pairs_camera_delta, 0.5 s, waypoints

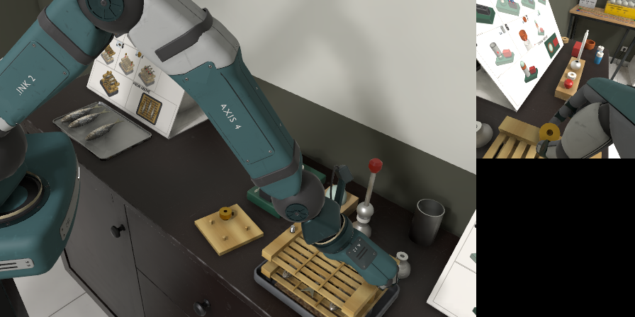R 230 193 800, 27 44 86, 69 53 -49, 12, tips 16 28 124, 15 65 126, 7 45 63. Base. Camera 1597, 1 -80 -60

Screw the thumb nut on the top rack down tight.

position x=-2 y=+2 z=+1 rotation rx=+12.2 ry=+20.6 rz=-4.6 grip=-12 thumb thumb_x=+1 thumb_y=+10 thumb_z=-2 index index_x=+2 index_y=-12 index_z=-3 middle middle_x=+0 middle_y=+0 middle_z=+0 | base forward=+0 left=+0 turn_left=+0.0
